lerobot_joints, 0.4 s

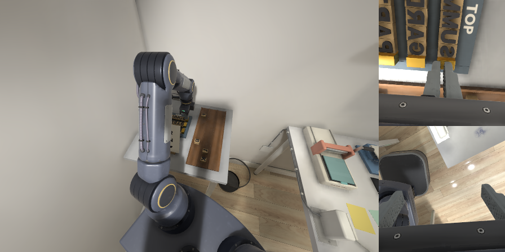R joints 33 -6 16 69 -19 110 -25, 297 -419 1235, 0 0 -100, 0 -100 0, 110. L joints 4 34 -24 91 -7 50 92, 475 387 859, 0 0 -100, 93 37 0, 4. Torso joints 476. Base. Head 36 52. Camera 33 44 1483, 50 36 -79, 59 -81 0
{"right_j1.pos": 33.0, "right_j2.pos": -6.3, "right_j3.pos": 15.9, "right_j4.pos": 68.6, "right_j5.pos": -18.6, "right_j6.pos": 110.4, "right_j7.pos": -24.7, "right_grip.pos": 100, "left_j1.pos": 3.9, "left_j2.pos": 34.1, "left_j3.pos": -23.9, "left_j4.pos": 90.8, "left_j5.pos": -6.7, "left_j6.pos": 49.6, "left_j7.pos": 92.5, "left_grip.pos": 4, "t1.pos": 476.4, "forward.pos": 0.0, "left.pos": 0.0, "turn_left.pos": 0.0, "pan.pos": 36.1, "tilt.pos": 51.9}

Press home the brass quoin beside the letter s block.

{"right_j1.pos": 33.0, "right_j2.pos": -6.3, "right_j3.pos": 15.9, "right_j4.pos": 68.7, "right_j5.pos": -18.6, "right_j6.pos": 110.3, "right_j7.pos": -24.7, "right_grip.pos": 100, "left_j1.pos": 4.7, "left_j2.pos": 35.8, "left_j3.pos": -23.7, "left_j4.pos": 90.0, "left_j5.pos": -6.2, "left_j6.pos": 48.5, "left_j7.pos": 92.1, "left_grip.pos": 7, "t1.pos": 476.4, "forward.pos": 0.0, "left.pos": 0.0, "turn_left.pos": 0.0, "pan.pos": 36.0, "tilt.pos": 51.9}
